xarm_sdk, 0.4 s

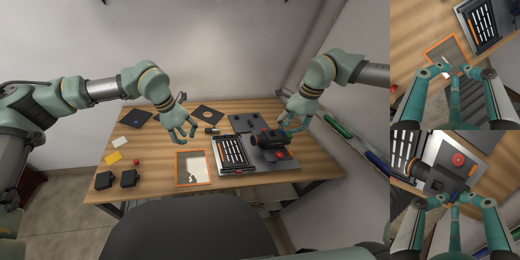R 471 -417 941, 0 0 -100, 1 -100 0, 23, tips 0 -20 147, 17 10 146, -17 10 147. L 455 -12 949, 0 -34 -94, 0 -94 34, 20, tips 0 18 147, 16 -9 147, -15 -9 147. Base. Head -6 46. Camera 106 -10 1343, 69 -7 -72, -10 -100 0
right.set_servo_cartesian([471.3, -417.2, 941.0, -179.9, -0.2, 0.3])
right.set_gripper_position(140)
right.move_thumb(0.0, -20.2, 146.9)
right.move_index(16.9, 10.0, 146.4)
right.move_middle(-16.7, 9.6, 146.8)
left.set_servo_cartesian([454.8, -12.1, 948.7, 160.1, 0.0, 0.1])
left.set_gripper_position(119)
left.move_thumb(0.0, 18.0, 146.8)
left.move_index(15.8, -9.0, 146.9)
left.move_middle(-15.3, -9.1, 146.6)
base.move(0.0, 0.0, 0.0)
head.move(-5.7, 45.8)

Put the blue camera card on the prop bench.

right.set_servo_cartesian([471.7, -418.0, 932.5, -179.8, -0.2, 0.3])
right.move_thumb(0.0, -20.3, 146.9)
right.move_index(16.4, 9.5, 145.9)
right.move_middle(-17.1, 9.7, 147.1)
left.set_servo_cartesian([454.8, -12.2, 948.7, 160.0, 0.0, 0.1])
left.set_gripper_position(117)
left.move_index(15.4, -8.6, 147.1)
left.move_middle(-15.6, -8.5, 146.7)
base.move(0.0, 0.1, 0.0)
head.move(-5.7, 45.6)
